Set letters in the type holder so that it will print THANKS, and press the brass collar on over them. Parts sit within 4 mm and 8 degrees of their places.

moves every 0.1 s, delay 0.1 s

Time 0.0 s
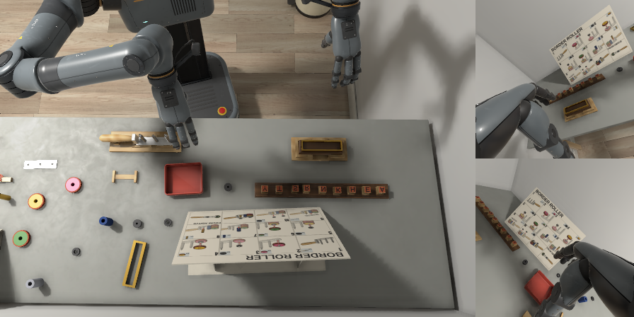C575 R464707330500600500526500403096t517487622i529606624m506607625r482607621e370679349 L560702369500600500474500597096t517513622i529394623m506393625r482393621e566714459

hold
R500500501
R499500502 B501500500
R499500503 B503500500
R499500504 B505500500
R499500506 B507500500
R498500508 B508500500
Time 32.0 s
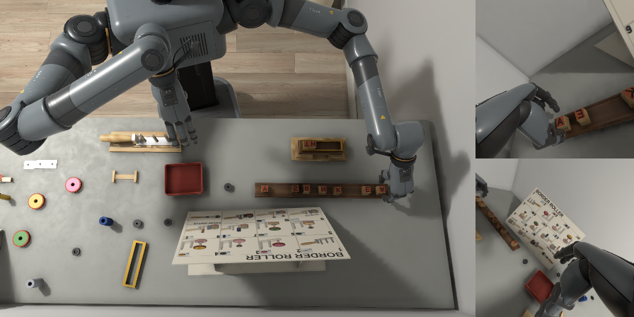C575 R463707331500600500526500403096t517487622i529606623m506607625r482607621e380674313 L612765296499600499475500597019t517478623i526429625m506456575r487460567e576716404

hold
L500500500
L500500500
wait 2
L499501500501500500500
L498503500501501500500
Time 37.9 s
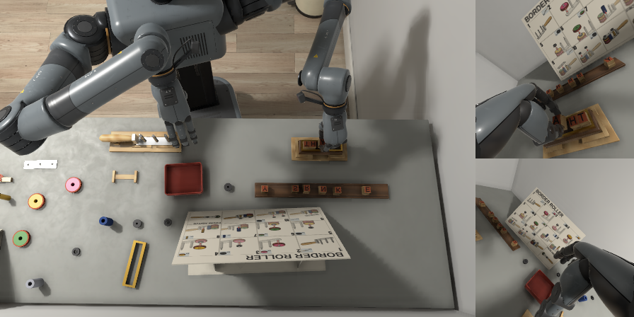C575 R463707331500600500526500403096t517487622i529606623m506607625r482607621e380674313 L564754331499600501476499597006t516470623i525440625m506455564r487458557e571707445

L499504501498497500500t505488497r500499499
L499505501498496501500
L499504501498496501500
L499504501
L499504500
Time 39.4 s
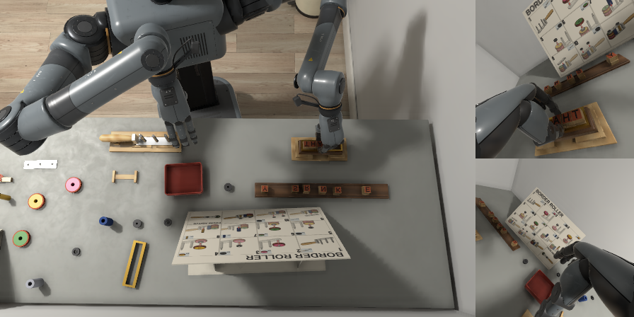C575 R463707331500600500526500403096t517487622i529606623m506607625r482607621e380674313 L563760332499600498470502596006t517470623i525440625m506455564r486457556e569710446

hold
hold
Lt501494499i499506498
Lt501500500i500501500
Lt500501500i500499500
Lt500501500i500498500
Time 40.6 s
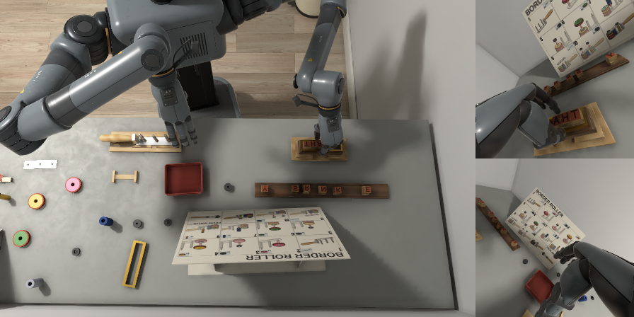C575 R463707331500600500526500403096t517487622i529606623m506607625r482607621e380674313 L563760332499600498470502596018t517478623i525431625m506456567r487458559e569710446

Lm500501505r500501505
Lm500501504r500501504
hold
Lm500500501
Lr500500501
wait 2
L500497500
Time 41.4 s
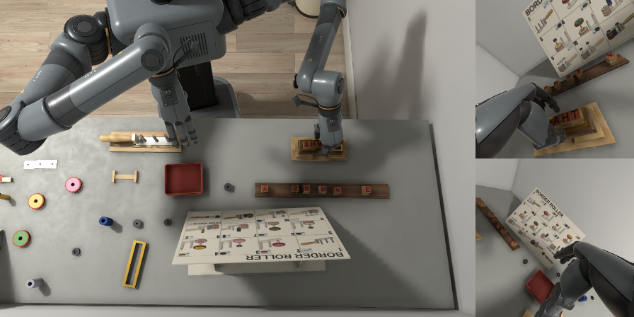C575 R463707331500600500526500403096t517487622i529606623m506607625r482607621e380674313 L563760331499600498470502596019t517479623i526429625m506456575r487460567e569710446

L500494500
L500489498e502493498
L500484495500501500500
L501481489
L502482483
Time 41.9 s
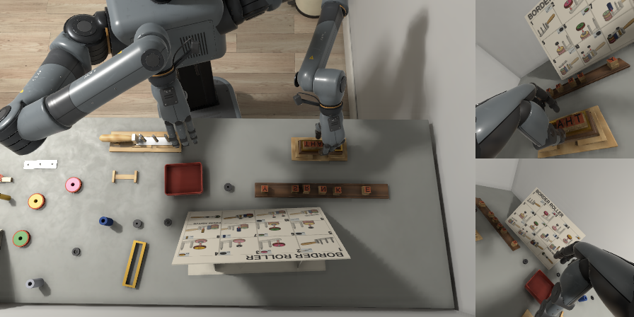C575 R463707331500600500526500403096t517487622i529606623m506607625r482607621e380674313 L563755330498600498471502596019t517479623i526429625m506456575r487460567e571707444

L502484476500501500500
L501489471501501500500
L501493469
L503496468500501499500
L505502468
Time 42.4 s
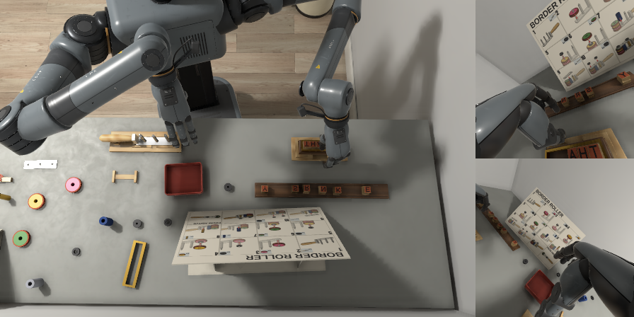C575 R463707331500600500526500403096t517487622i529606623m506607625r482607621e380674313 L564749316499600499472500596019t517479623i526429625m506456575r487460567e577694427

L505508469499501500500
L502516470
L500521473500501500500
L500523479500502500500
L499524485
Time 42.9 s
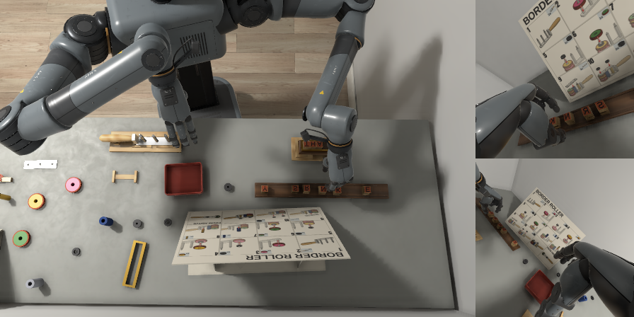C575 R463707331500600500526500403096t517487622i529606623m506607625r482607621e380674313 L566755300499600500474500597019t517479623i526429625m506456575r487460567e578708413

L499522490500501499500
L499519494
L500514497
L500510500
L499505501
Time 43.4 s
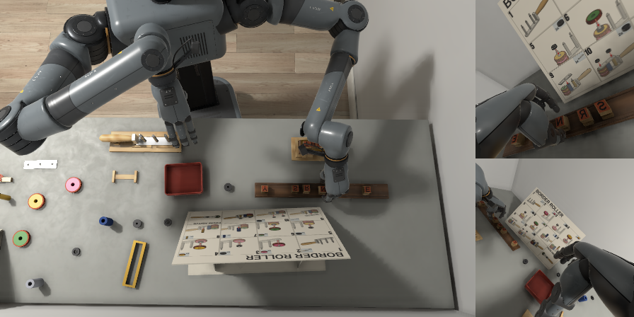C575 R463707331500600500526500403096t517487622i529606623m506607625r482607621e380674313 L565765296500600500476500597019t517479623i526429625m506456575r487460567e576714410

hold
hold
hold
L501502499
L501504499
hold
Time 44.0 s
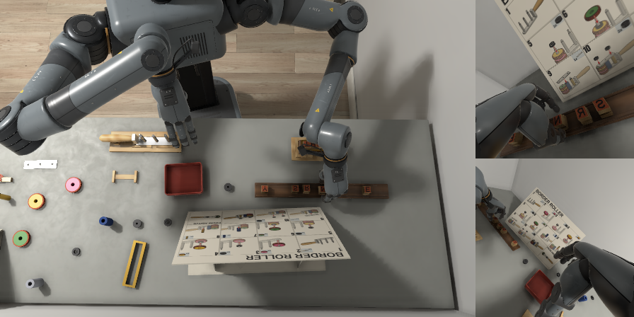C575 R463707331500600500526500403096t517487622i529606623m506607625r482607621e380674313 L565767296500600500476500597019t517479623i526429625m506456575r487460567e576715410

L500501500500501500500
Lt500498500i500503500
Lt500495500i499505500
Li499505500
Lt500496500i499506500
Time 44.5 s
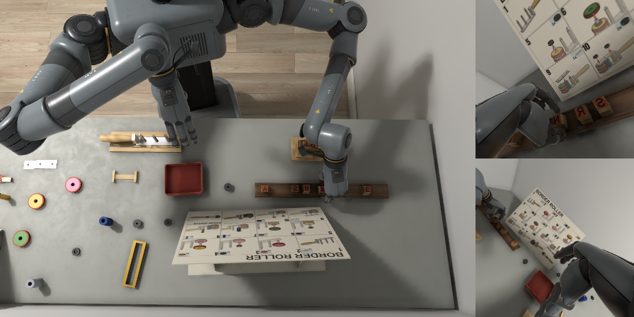C575 R463707331500600500526500403096t517487622i529606623m506607625r482607621e380674313 L566767296500600500477500597016t517477623i525432625m506456575r487460567e576715410

Lt500496500i499506500
Li499506500
Lt500497500i499506500
Lt500499500i500503499
Lt501494498i500507497m500500499r500500498
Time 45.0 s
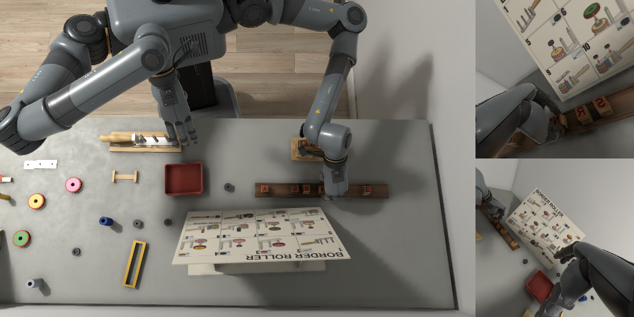C575 R463707331500600500526500403096t517487622i529606623m506607625r482607621e380674313 L566767296500600500477500597008t516472624i525439626m506456575r487460567e576715410

Lt501488497i499511496m500500497r500500497
Lt502487496i499512495
Lt502487497i499512496m500500497r500500497
Li499513496m500500497r500500497
Lm500500497r500500497
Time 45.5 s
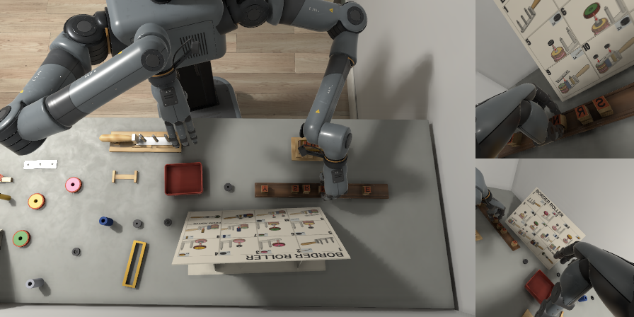C575 R463707331500600500526500403096t517487622i529606623m506607625r482607621e380674313 L566767296500600500476500597005t516471623i525441625m506456571r487459563e576715410

Li499513495m500500497r500500497
L500499500
L500497500m500500497r500499497
L500493501
L500487503
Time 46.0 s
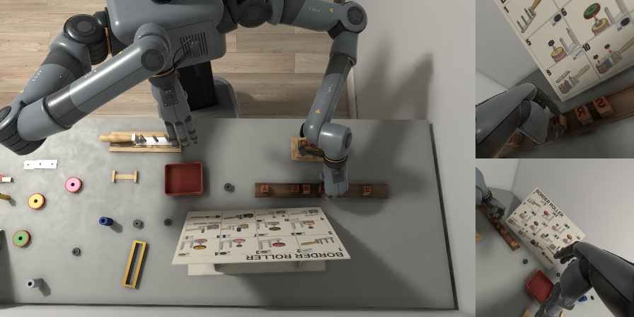C575 R463707331500600500526500403096t517487622i529606623m506607625r482607621e380674313 L566766296500600500477500597006t515471623i525441625m506456567r487459559e576715410

L500482505500499500500t504487497m500499498r500499498
L500478509
L501476514
L502476521500500501500
L503479525e502462523
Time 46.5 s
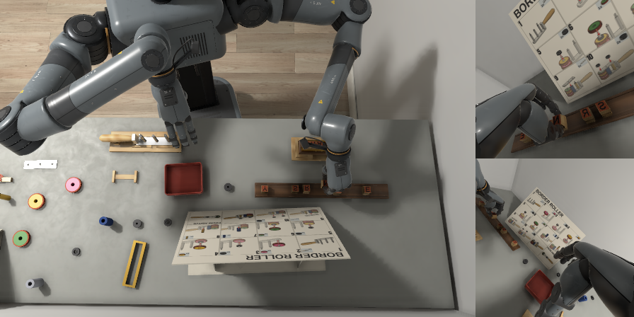C575 R463707331500600500526500403096t517487622i529606623m506607625r482607621e380674313 L566757300500600499476500597006t516471623i525441625m506455564r486458556e578708414

L503485526
L502490525500499500500e496462524
L500494524e494474523
R500500500 L499496525e494496525
L501498527
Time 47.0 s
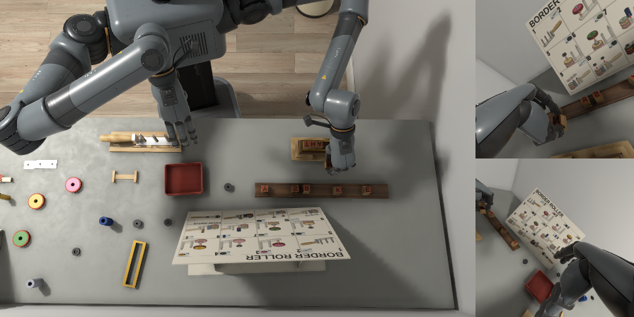C575 R463707331500600500526500403096t517487622i529606623m506607625r482607621e380674313 L567749315499600499475501597006t516471623i525441625m506455564r486458556e576691430

L504501529
L504505529
L503507525
L502509520
L501510513
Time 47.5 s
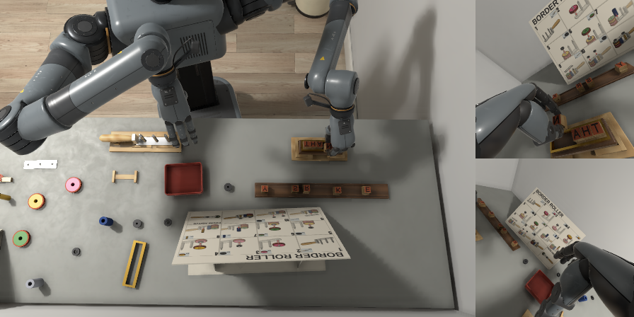C575 R463706331500600500526500403096t517487622i529606623m506607625r482607621e380674313 L568751328499600499475501597006t516471623i525441625m506455564r486458556e572702442

L500508507500499500500
L500505503
hold
hold
hold
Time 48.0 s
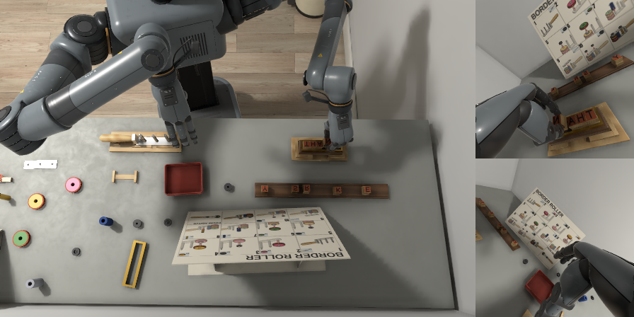C575 R463707331500600500526500403096t517487622i529606623m506607625r482607621e380674313 L568754332499600499474501596006t516471623i525441625m506455564r486458556e570705446

L501501499
L502502499500499500500
L502502499
L500503500
L499504500
L499505500
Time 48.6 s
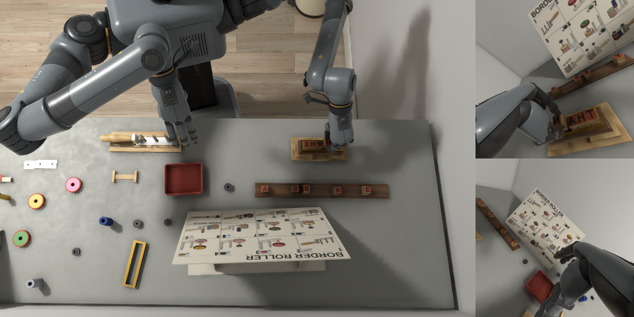C575 R463707331500600500526500403096t517487622i529606623m506607625r482607621e380674313 L569755331499600499473501596006t516471623i525441625m506455564r486458556e570705446

L500504500
L500503500
L500503500
L500504500
L500504500
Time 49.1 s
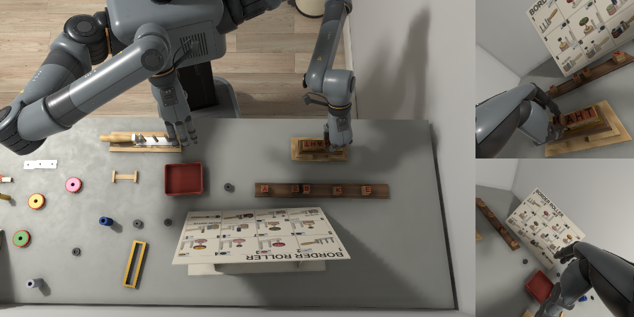C575 R463707331500600500526500403096t517487622i529606623m506607625r482607621e380674313 L569758331499600499473501596006t516471623i525441625m506455564r486458556e570706446

L499504500
L499504500
L499504501
L499504500e500499501
L499503500e501496500
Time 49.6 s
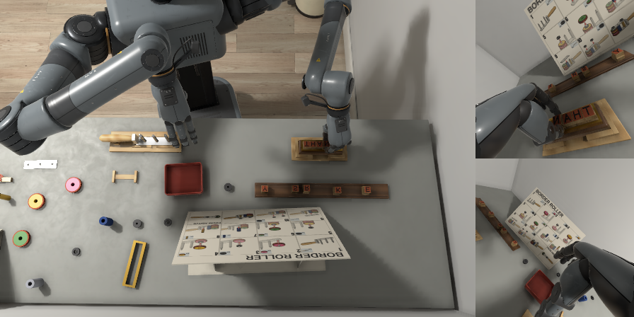C575 R463706331500600500526500403096t517487622i529606623m506607625r482607621e380674313 L568760331499600499473501596006t516471623i525441625m506455564r486458556e570706446

L499502500
hold
L499502500
hold
hold
L500500500
